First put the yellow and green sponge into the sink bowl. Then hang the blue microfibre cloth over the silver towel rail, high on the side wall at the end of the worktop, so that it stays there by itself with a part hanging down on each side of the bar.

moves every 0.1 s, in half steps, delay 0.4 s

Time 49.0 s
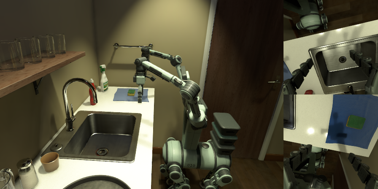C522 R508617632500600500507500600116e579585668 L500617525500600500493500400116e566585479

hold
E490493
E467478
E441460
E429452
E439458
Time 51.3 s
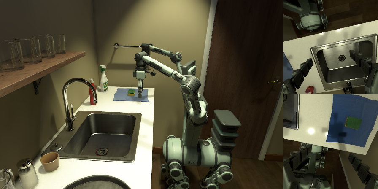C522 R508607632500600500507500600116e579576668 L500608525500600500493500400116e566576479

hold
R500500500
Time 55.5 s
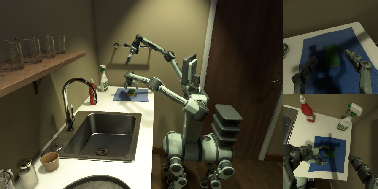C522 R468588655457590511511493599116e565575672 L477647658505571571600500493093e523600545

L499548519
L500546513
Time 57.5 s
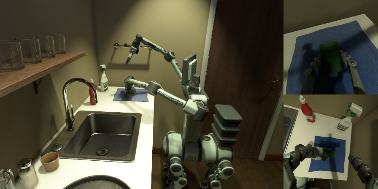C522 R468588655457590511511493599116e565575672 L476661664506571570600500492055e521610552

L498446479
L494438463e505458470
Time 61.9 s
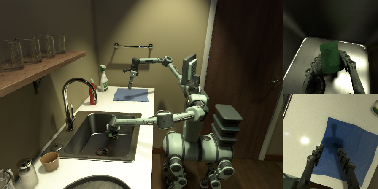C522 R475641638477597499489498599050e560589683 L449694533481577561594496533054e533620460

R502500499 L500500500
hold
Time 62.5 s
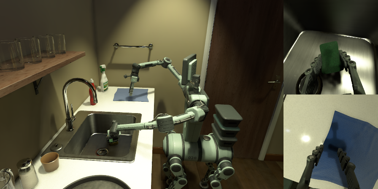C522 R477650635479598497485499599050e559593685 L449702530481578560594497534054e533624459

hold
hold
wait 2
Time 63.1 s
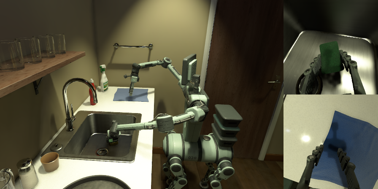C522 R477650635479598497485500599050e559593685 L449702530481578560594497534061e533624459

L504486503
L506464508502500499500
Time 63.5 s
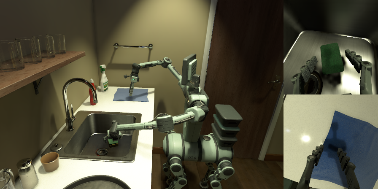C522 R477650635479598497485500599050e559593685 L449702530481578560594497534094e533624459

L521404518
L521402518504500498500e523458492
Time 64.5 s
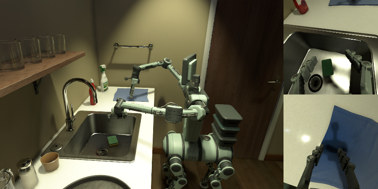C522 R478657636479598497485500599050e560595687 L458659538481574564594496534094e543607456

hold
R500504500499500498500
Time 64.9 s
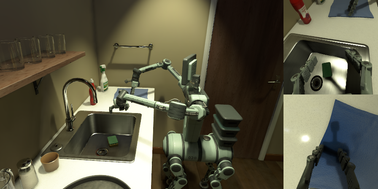C522 R478662637479598497485500599050e559597688 L461646540480573565594496534094e546603456

R501502502500500500490
R503504501500500500490
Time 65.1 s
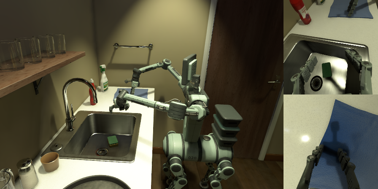C522 R478662637479598497485500599050e559597688 L461646540480573566594496534094e546602456

R503504501500500500490
R503502501
R503504501
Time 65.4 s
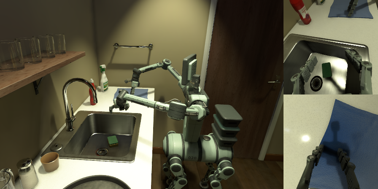C522 R478662637479598497485500599050e559598688 L461647540480573566594496534094e546603456

R503504501500500500490
R503504501500500500490
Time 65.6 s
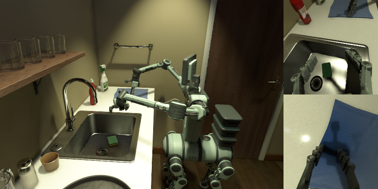C522 R478662637479598497485500599050e559598689 L461647540480573566594496534094e546603456

R502504499499500498490
R500504500499500498490
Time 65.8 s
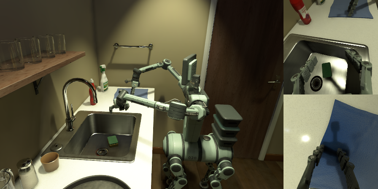C522 R478662637479598497485500599042e560598689 L461647540480573566594496534094e546603456

R500504500502500499490
R500504500502500499490
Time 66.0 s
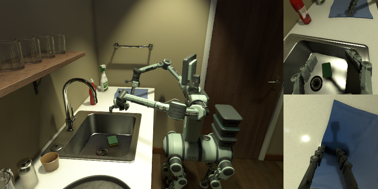C522 R478662637479598497485500599035e560598689 L461647540480573566594496534094e546603456

R501504497500500500492
R500502500500500500495
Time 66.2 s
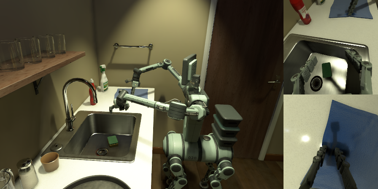C522 R479662637479598497485500599025e560598689 L461647540480573566594496534094e546603456

R500502500
hold
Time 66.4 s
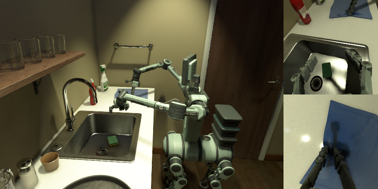C522 R479662637479598497485500599015e560598689 L461647540480573566594496534094e546603456

hold
R500476500499496507500
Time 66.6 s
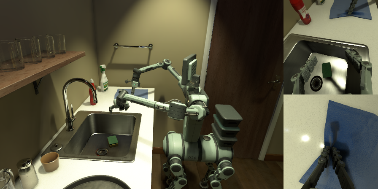C522 R479663637479598497485500599006e560598689 L461647540480573566594496534094e546603456

R500450500498494517490
R501428502499494523500e541486517
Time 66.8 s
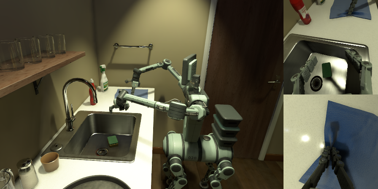C522 R479663637479598497485499599005e560598689 L461647540480573566594496534094e546603456

R501416506501492527500e545484517
R499406512502492529500e547488520
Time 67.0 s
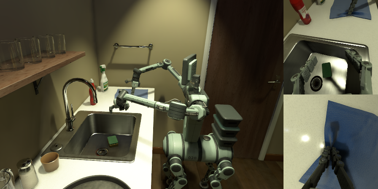C522 R479662637479598497485499599005e560598689 L461647540480573566594496534094e546603456

R500400516503494530500e546492518
R500398518505496531500e544494515
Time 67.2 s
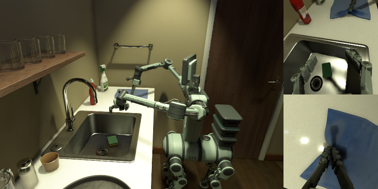C522 R479655637471596496483499598004e563597691 L461647540480573566594496534094e546603456

R500398521505498531500e542496514
R499398523506500533500e538494511
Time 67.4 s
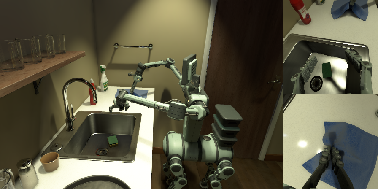C522 R479646638461592495480496598004e568595693 L461647540480573566594495534094e546603456

R497400524508502532500e532498510 L500500500
R497400524508502532500e519508510
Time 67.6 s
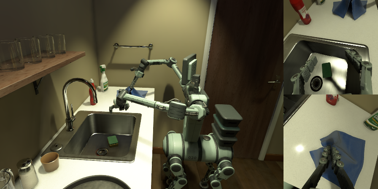C522 R479634640450587496479493597004e573595695 L461647540480573566594496534094e546602456

R495398525509504534500e514508509
R494400528511506533500e515498503
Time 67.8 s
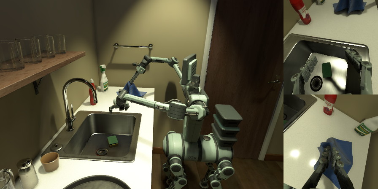C522 R479623642440580497479488597004e578594696 L461646540480573566594496534094e546603456

R495404525510506531500
R497420520507504526500
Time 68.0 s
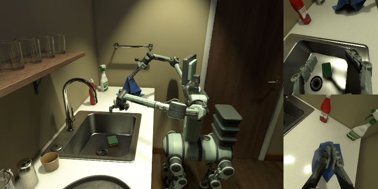C522 R478612645431572500482483597004e582594698 L461647540480573566594496534094e546603456

R497444515506504520500e497506504
R498470508e493508504
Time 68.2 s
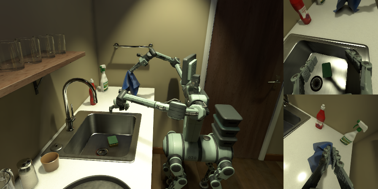C522 R478600648422563503486478597004e583595699 L461647540480573566594496534094e546603455

R499492503502502504500
hold
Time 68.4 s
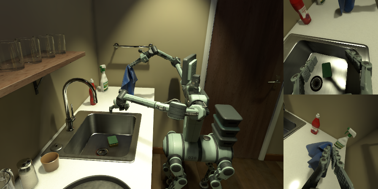C522 R478590650416554506490474596004e585594699 L461647540480573566594496534094e546603456

hold
hold
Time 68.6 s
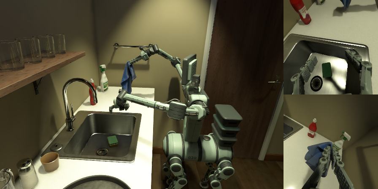C522 R477585652413549508493472596004e585595699 L461646540480573566594496534094e546603455

hold
hold
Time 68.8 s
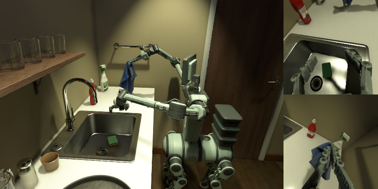C522 R477584652413548509494471596004e584595699 L461647540480573566594496534094e546603456

hold
hold
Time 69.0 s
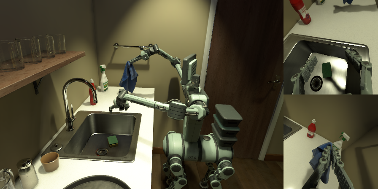C522 R477584652413548509494471596004e584595699 L461647540480573566594496534094e546603456

hold
hold
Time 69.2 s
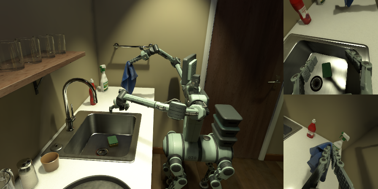C522 R477585652413548509494471596004e584595699 L461647540480573566594496534094e546603456

hold
hold
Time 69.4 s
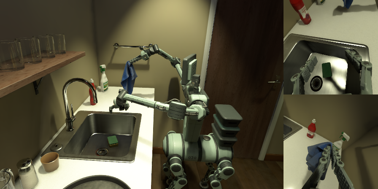C522 R477585652413548509494471596004e584595699 L461647540480573566594496534094e546603456

hold
hold
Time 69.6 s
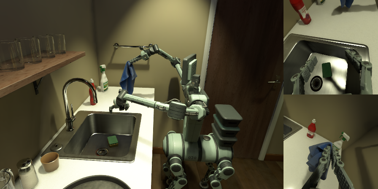C522 R477585652413548509494471596004e584595699 L461647540480573566594496534094e546603456

hold
hold
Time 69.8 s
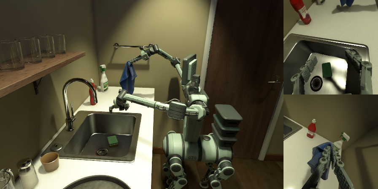C522 R477585652413548509494471596004e584595699 L461647540480573566594496534094e546603455

hold
hold
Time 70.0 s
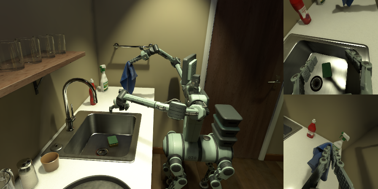C522 R477585652413548509494471596004e584595699 L461647540480573566594496534094e546603455

hold
hold
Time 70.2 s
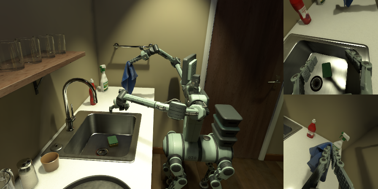C522 R477585652413548509494471596004e584595699 L461647540480573566594496534094e546603455

hold
hold
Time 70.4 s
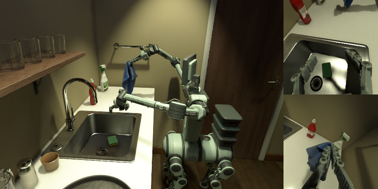C522 R477585652413548509494471596004e584595699 L461647540480573566594496534094e546603455

hold
hold
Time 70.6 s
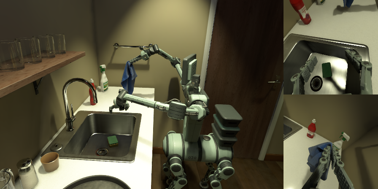C522 R477585652413548509494471596004e584595699 L461647540480573566594496534094e546603455

hold
hold
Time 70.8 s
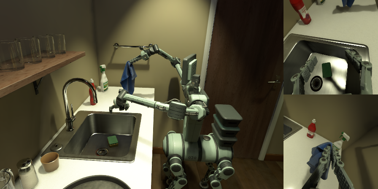C522 R477585652413548509494471596004e584595699 L461647540480573566594496534094e546603455

hold
hold
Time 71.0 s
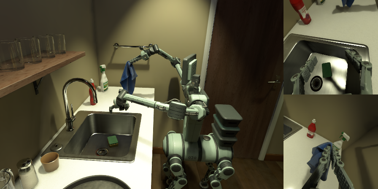C522 R477585652413548509494471596004e584595699 L461647540480573566594496534094e546603455

hold
hold
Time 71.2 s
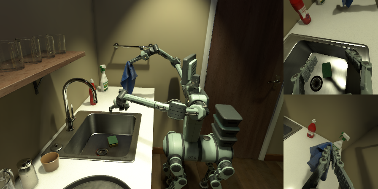C522 R477585652413548509494471596004e584595699 L461647540480573566594496534094e546603455

hold
hold
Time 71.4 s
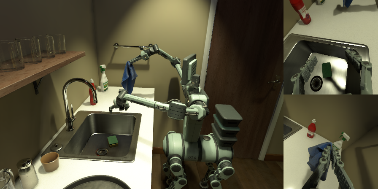C522 R477585652413548509494471596004e584595699 L461647540480573566594496534094e546603455

hold
hold
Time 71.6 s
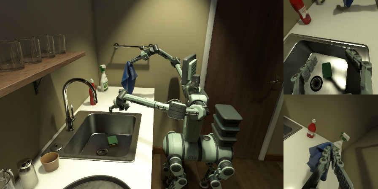C522 R477585652413548509494471596004e584595699 L461647540480573566594496534094e546603455

hold
hold
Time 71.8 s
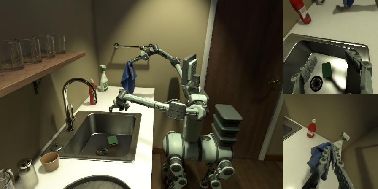C522 R477585652413548509494471596004e584595699 L461647540480573566594496534094e546603455

hold
hold
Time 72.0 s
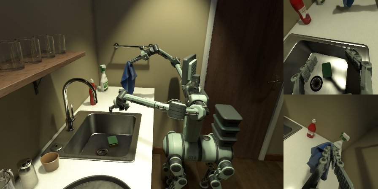C522 R477585652413548509494471596004e584595699 L461647540480573566594496534094e546603455

hold
hold
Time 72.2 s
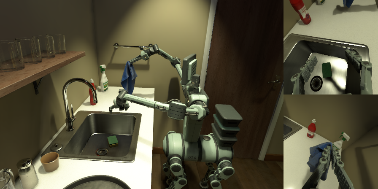C522 R477585652413548509494471596004e584595699 L461647540480573566594496534094e546603455

hold
hold
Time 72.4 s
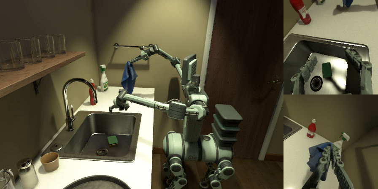C522 R477585652413548509494471596004e584595699 L461647540480573566594496534094e546603455

hold
hold
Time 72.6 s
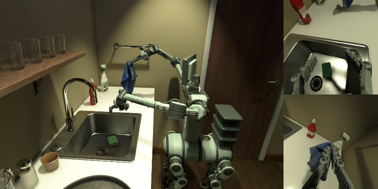C522 R477585652413548509494471596004e584595699 L461647540480573566594496534094e546603455

hold
R500472509499502507500
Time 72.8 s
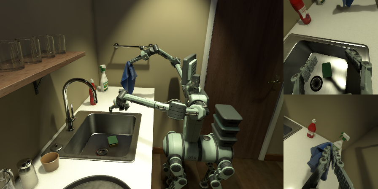C522 R477585652413548509494471596004e584595699 L461647540480573566594496534094e546603455

R502440517500504516500
R508414523500506521500
